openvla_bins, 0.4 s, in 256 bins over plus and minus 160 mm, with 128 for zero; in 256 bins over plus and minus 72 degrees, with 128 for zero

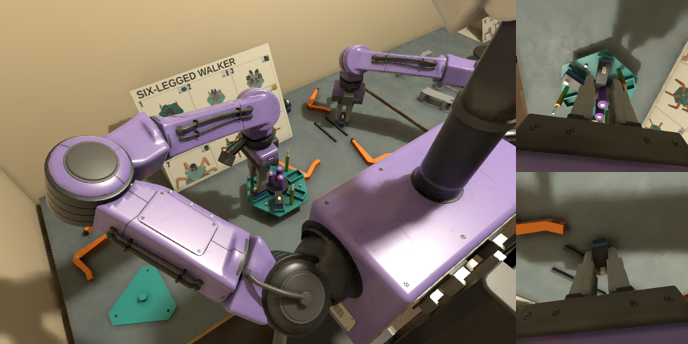R 285 -188 1080, 2 64 77, 98 15 -15, 19. L 2 11 786, 2 64 76, -54 -64 55, 24. Base. Camera 745, -2 -64 -77

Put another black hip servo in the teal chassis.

128 128 128 128 128 128 24 128 126 126 128 128 128 64 128 128 128
